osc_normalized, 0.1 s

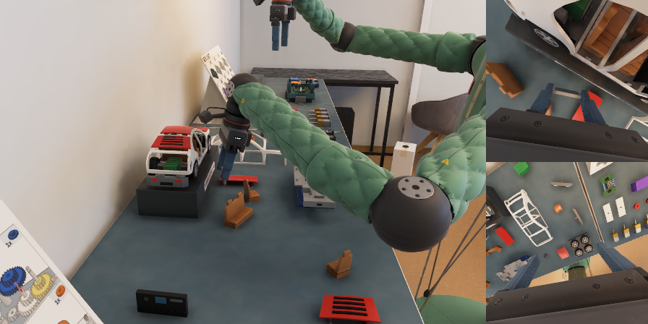R 739 -35 1187, 0 0 -100, 0 -100 0, 110. L 770 408 920, 22 13 -97, 50 -87 0, 51. Camera 418 1312 1336, 29 -88 -38, -95 -32 1

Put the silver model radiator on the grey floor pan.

[0.000, 0.000, 0.000, 0.000, 0.000, 0.000, -1.00, -0.029, -0.015, 0.085, 0.000, 0.001, -0.026, 0.25]
